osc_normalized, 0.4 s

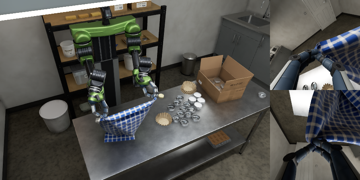R 776 -295 397, 56 13 -82, -24 97 0, 0, tips 0 -8 144, 12 3 146, -12 4 146. L 765 53 414, 90 12 -42, -20 -73 -65, 0, tips 0 7 146, 12 0 145, -12 -6 147. Camera 1586 -471 1241, -70 33 -63, 43 90 0

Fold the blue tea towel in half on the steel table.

[0.149, -0.178, 0.636, 0.067, -0.312, -0.063, 1.00, 0.000, 0.000, 0.000, 0.000, 0.000, 0.000, 0.000, 0.000, 0.000, 0.176, -0.170, 0.589, 0.536, -0.203, -0.125, 0.99, 0.000, 0.000, 0.000, 0.000, 0.000, 0.000, 0.000, 0.000, 0.000]
